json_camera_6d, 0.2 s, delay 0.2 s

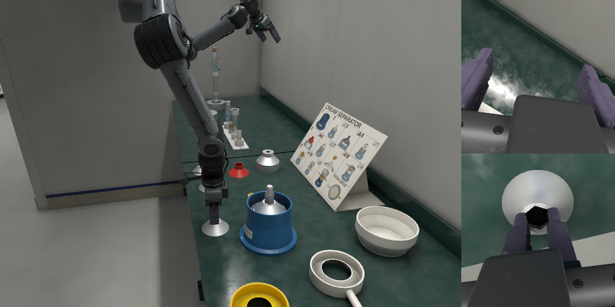R -52 203 1022, 1 91 41, 8 41 -91, 22. L 199 -573 1612, 55 53 65, 58 31 -75, 94. Base. Camera 642, -2 -91 -41
{"right": {"position": [-0.052, 0.203, 1.022], "rotation": [0.997, -0.045, 0.063, 0.076, 0.412, -0.908], "gripper": 0.022}, "left": {"position": [0.199, -0.573, 1.612], "rotation": [0.595, -0.792, 0.135, 0.582, 0.309, -0.752], "gripper": 0.094}, "base": [0.000, 0.000, 0.000]}

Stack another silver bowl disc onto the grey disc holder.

{"right": {"position": [-0.052, 0.203, 1.022], "rotation": [0.997, -0.044, 0.064, 0.076, 0.411, -0.908], "gripper": 0.018}, "left": {"position": [0.199, -0.573, 1.612], "rotation": [0.595, -0.792, 0.135, 0.582, 0.309, -0.752], "gripper": 0.094}, "base": [0.000, 0.000, 0.000]}
